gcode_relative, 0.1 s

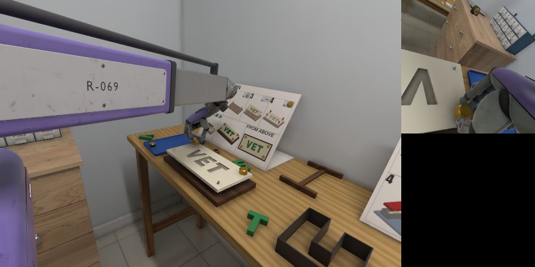R 650 374 73, 0 -1 -100, -79 62 0, 18, tips 13 29 122, 24 61 123, 6 62 122, -8 29 64, -17 31 56. Base. Camera 186 -230 391, 59 73 -36, 78 -62 2

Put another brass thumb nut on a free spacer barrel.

G91 G1 X0.8 Y0.8 Z-0.2 A0.4 B-0.2 C-11.6 S3.0
